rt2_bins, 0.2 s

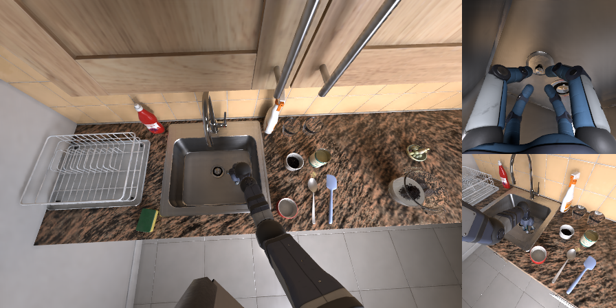R 339 -240 69, 16 -11 -98, 85 53 8, 35, tips 0 -26 146, 25 0 146, 0 25 146, -25 0 146. Base. Camera 234 -45 953, 22 -29 -93, -80 -60 0

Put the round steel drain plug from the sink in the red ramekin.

0 129 128 119 128 128 128 195 128 128 128 128 128 128 128 128 128 128 128 128 128 128 128
